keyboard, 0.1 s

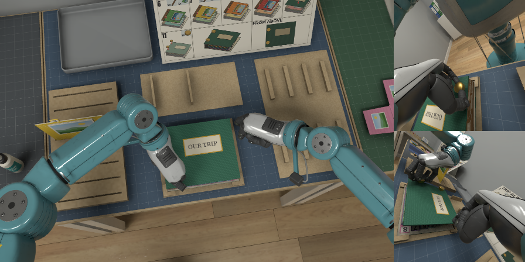R 109 898 267, -33 94 9, -80 -33 51, 0, tips 21 44 80, 18 46 124, 6 43 74. L -62 936 179, 0 100 0, -66 0 75, 9, tips 17 -29 106, 18 -63 108, 7 -44 67. Base. Camera 979, 0 95 30, 100 0 0

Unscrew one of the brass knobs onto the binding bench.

L> q1 x9 middle 0 0 -1
